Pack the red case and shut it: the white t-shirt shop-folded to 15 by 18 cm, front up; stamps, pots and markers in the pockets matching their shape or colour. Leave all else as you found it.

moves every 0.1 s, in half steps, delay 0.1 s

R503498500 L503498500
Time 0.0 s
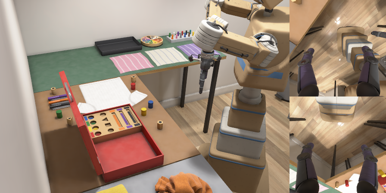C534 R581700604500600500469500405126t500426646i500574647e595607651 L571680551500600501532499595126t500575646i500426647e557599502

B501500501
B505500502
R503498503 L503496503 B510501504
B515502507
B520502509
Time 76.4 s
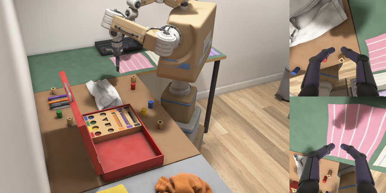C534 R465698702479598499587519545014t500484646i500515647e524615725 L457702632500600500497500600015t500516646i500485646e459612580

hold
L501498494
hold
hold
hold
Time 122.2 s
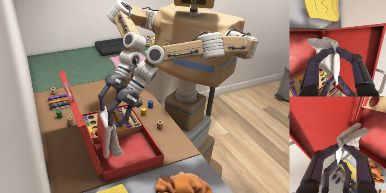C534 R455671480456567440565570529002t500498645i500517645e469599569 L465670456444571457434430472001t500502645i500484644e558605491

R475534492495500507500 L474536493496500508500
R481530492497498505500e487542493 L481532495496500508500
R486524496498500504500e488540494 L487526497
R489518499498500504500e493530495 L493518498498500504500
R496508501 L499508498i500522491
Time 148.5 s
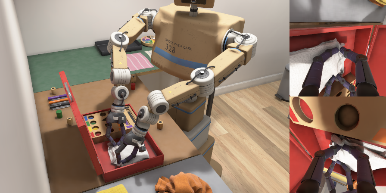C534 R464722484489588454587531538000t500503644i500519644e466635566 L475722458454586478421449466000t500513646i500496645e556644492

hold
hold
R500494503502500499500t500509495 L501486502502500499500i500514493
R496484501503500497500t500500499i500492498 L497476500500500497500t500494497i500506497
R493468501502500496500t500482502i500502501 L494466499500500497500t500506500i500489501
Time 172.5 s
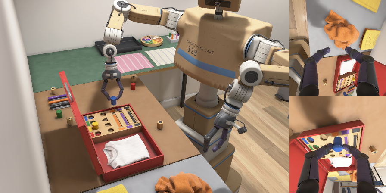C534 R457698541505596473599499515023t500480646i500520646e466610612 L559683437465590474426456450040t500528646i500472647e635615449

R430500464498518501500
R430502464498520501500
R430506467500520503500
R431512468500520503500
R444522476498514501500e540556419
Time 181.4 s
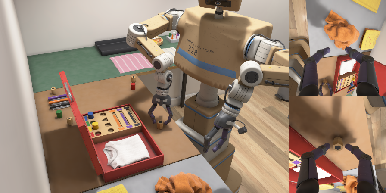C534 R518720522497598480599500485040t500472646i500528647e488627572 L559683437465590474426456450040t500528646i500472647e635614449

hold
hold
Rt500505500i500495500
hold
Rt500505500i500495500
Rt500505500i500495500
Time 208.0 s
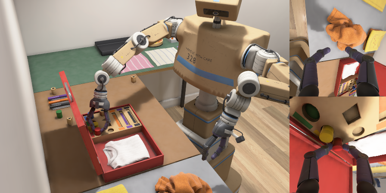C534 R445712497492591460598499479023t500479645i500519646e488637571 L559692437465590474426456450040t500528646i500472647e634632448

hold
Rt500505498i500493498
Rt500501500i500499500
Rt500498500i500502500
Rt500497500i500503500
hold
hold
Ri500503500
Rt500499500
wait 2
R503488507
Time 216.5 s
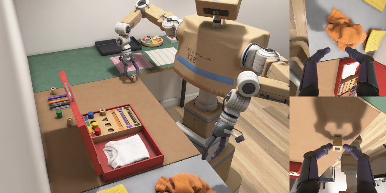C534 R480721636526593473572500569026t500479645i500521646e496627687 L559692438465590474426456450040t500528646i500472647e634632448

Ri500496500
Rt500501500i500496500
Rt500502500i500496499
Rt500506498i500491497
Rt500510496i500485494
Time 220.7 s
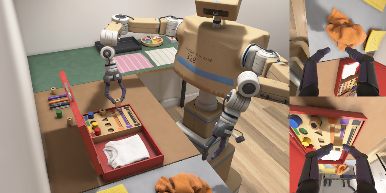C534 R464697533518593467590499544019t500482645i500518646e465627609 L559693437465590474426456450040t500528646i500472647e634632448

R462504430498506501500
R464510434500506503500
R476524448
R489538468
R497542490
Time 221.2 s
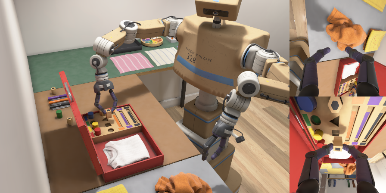C534 R455700515516593466592499540019t500482645i500518646e478627583 L559693437465590474426456450040t500528646i500472647e634632448

R500534500
R501518504
R504506505
R505500506498502501500
R503498507
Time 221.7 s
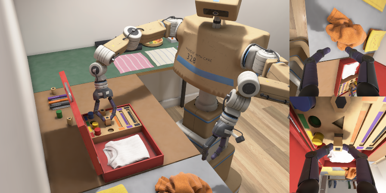C534 R454707513515593466592499540019t500482645i500518646e481633579 L559693437465590474426456450040t500528646i500472647e634632448

hold
hold
R505498509
R504500512
R504504512
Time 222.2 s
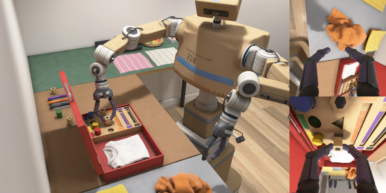C534 R454707513515593465592500539019t500482645i500518646e479632580 L559693437465590474426456450040t500528646i500472647e634632448

R505506509
R503508507
R502508506
R504508505
R504508505
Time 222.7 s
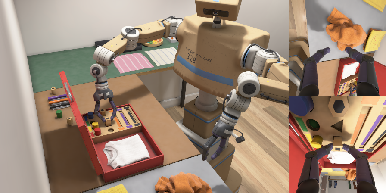C534 R454710514515593465592500539019t500482645i500518646e478634581 L559693437465590474426456450040t500528646i500472647e634632448

R504508505
R504506505
R504504505
hold
hold
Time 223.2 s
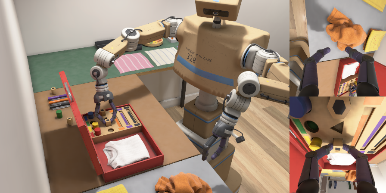C534 R454712513515593465592500539019t500482645i500518646e479635581 L559693437465590474426456450040t500528646i500472647e634632448

hold
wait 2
R505498509
R504496512
hold
hold
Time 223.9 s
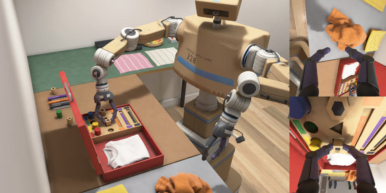C534 R454712514515593465592500539019t500482645i500517646e478635582 L559693437465590474426456450040t500528646i500472647e634632448

hold
Rt500506498i500491497
Rt500501500i500499500
Rt500498500i500502500
Rt500497500i500503500
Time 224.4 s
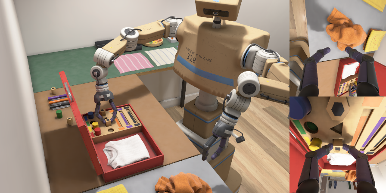C534 R454712514515593465592500539021t500481646i500519646e478635582 L559693437465590474426456450040t500528646i500472647e634632448

hold
hold
R504498505t500499500i500502500
Rt500499500
Rt500498500
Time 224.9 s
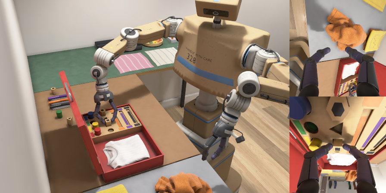C534 R454712514515593465592500539027t500478646i500522646e478635582 L559693437465590474426456450040t500528646i500472647e634632448

Ri500501500
R505490506
R505476506
R502458512499502498500
R497444528496506498500
R492444548493514498500
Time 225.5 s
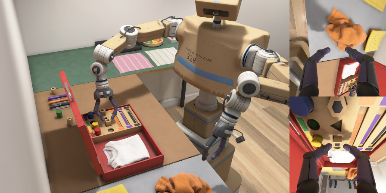C534 R454706515515592465592500538029t500477646i500523646e477633583 L559693437464590474426456450040t500528646i500472647e634632448

R487460564490520500500
R484478572487526500500
R479488576484528500500
R477492577483526498500e476522617
R477494577485526497500e487514608
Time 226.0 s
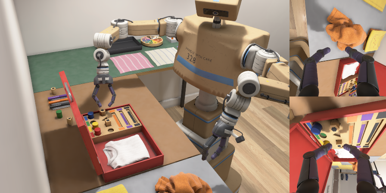C534 R449699531505588453598504518030t500477646i500523646e464633612 L559693437464590474426456450040t500528646i500472647e634632448

R477494580486526498500e499514607
R477496577486526498500
R477498577486526498500
R480504578486526498500
R479506579486524498500
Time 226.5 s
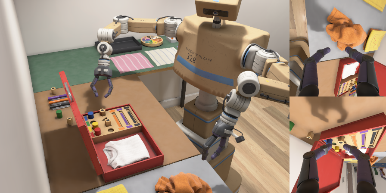C534 R443698551493581442600504493030t500477646i500523646e464637641 L559693438465590474426456450040t500528646i500472647e634632448

R476506578487522500500
R474510580487524500500
R476512576487526500500
R478516569487524500500
R484522559489518499500
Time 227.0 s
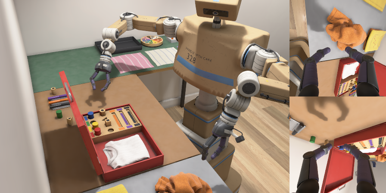C534 R436701570479574436596502471030t500477646i500523646e473640663 L559692438465590474426456450040t500528646i500472647e634632448

R490526544492512499500
R493526529496508501500
R496518514498504501500
R499508506
hold
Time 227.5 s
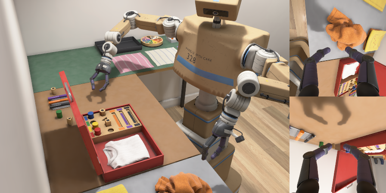C534 R433707578474571435593500463030t500477646i500523646e478640671 L559692438465590474426456450040t500528646i500472647e634632448

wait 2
R503498500
hold
B502493508
B505480523
B510464541
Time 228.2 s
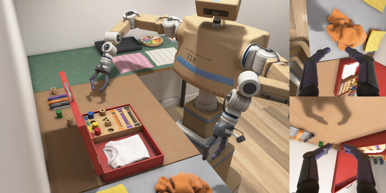C534 R432707577475571434593500464030t500477646i500523646e476640671 L560693438465590474427456448040t500528646i500472647e634632449

B514454553
B516447560
B516446561
B515450557
B512459547
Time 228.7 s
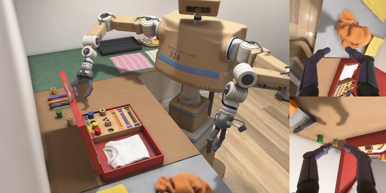C534 R412708560488571431599500483030t500477646i500523646e441640661 L564692449471590467438456435040t500528646i500472647e636633472

B507474529
B503489513
hold
hold
hold
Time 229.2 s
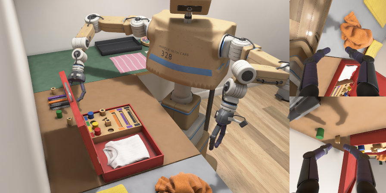C534 R406707552493571430600500491030t500477646i500523646e423640653 L567693452473590465443456431040t500528646i500472647e637633484

hold
hold
hold
hold
R502504493t500497500i500503500
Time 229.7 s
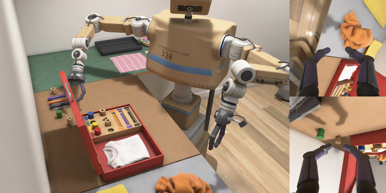C534 R406708552493571430600500490030t500477646i500523646e423640654 L566692452473590465443456431040t500528646i500472647e636632483

R501514482
R502526468
R503532459500502500500
R502534455
R499532454
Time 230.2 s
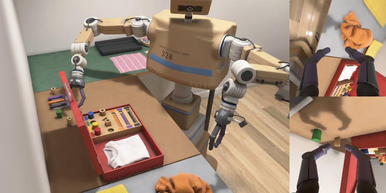C534 R406714545493571430599499490035t500474646i500526646e421643647 L566693452473590465443456431040t500528646i500472647e636632483

R498528456
R497522458
R498514468
R498508478
R501502489
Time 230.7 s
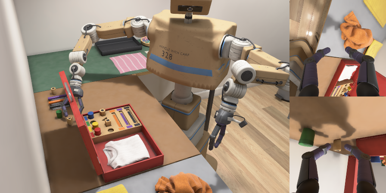C534 R405720534493571430599499490035t500474646i500526646e420649636 L566693452473590465443456431040t500528646i500472647e636632483

hold
R501496502
hold
R500498500
R501498494
R500500487
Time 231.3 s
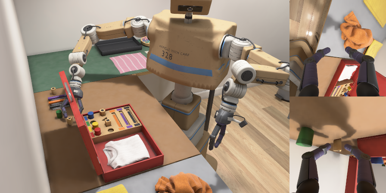C534 R405721533493571430599500490035t500474646i500526646e420650634 L566692452473590465443456431040t500528646i500472647e636632483

R497500484
R497498484
R499498483
R499498486
R501498492
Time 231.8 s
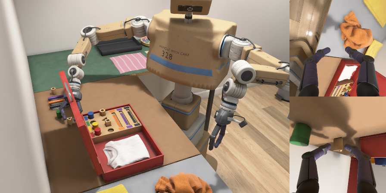C534 R404721529493571430599500490035t500474646i500526646e420651630 L566693452473590465443456431040t500528646i500472647e636632483

hold
hold
hold
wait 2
R499496498
hold
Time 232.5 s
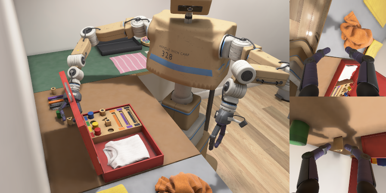C534 R404722528493571430599500490035t500474646i500526646e420651629 L566692452473590465443456431040t500528646i500472647e636632483

R500496497
hold
hold
R503498503t500501500i500498500
Rt500504500i500495500
hold
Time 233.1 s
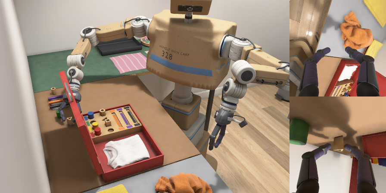C534 R403722527493571430599500490034t500474646i500525646e420651628 L566693452473590465443456431040t500528646i500472647e636632483

Rt500504500i500495500
Rt500504500i500495500
Rt500504500i500495500
Rt500501500i500499500
Rt500502499i500495498
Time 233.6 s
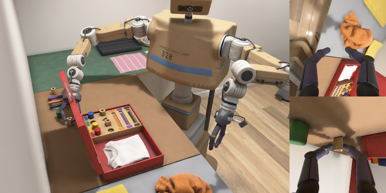C534 R403722528493571430599500490023t500480646i500519647e420651628 L566692452473590465443456431040t500528646i500472647e636632483

Rt500505498i500490496
Rt500508498i500488496
Rt500507498
Rt500508498
R503496503
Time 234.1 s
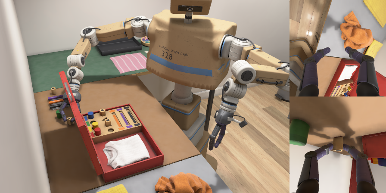C534 R403722528493571430599500490021t500480646i500518646e420651628 L566693452473590465443456431040t500528646i500472647e636632483

R502490512i500489496
R503482523
R502472537500498500500
R503466549500496500500
R506464552500494500500
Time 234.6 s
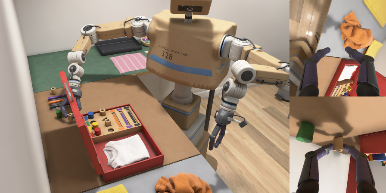C534 R404718533493571430600500490020t500481646i500518646e420649633 L566692452473590465443456431040t500528646i500472647e636632483

R512460550500490500500
R523460535500486500500
R534456524500482500500
R545458518499480498500
R548460518500478500500
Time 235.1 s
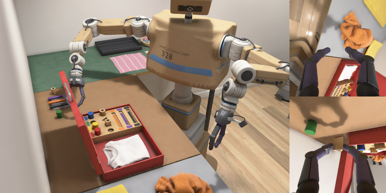C534 R409708542501571430600500501020t500481646i500518646e421644644 L566692452473590465443456431040t500528646i500472647e636632483

R548464518500478500500t500507498i500489497
R550468514502478499500t500503499i500494499
R552474504502480499500t500499502i500504504
R558480492499480498500t500499503i500503504
R557484482499482498500t500500502i500501503
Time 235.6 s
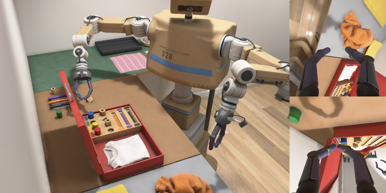C534 R423700545514571431598500520003t500488645i500508645e421640648 L566692452473590465443456431040t500528646i500472647e636632483

R555486476500484500500t500503501i500497501
R553488470500484500500t500505500i500495500e490498459
R552490466500484500500t500505500
R550492463500488500500i500499500
R549496458500490500500t500504498i500494497
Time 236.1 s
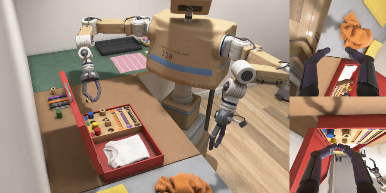C534 R437698538524571434594500533000t500492646i500506647e420640641 L566692452473590465443456431040t500528646i500472647e636632483

R545498456500492500500t500507497i500488495
R539502456500494500500t500509496i500486494
R536510456500496500500t500508496i500487494
R530520461500496500500
R520532474
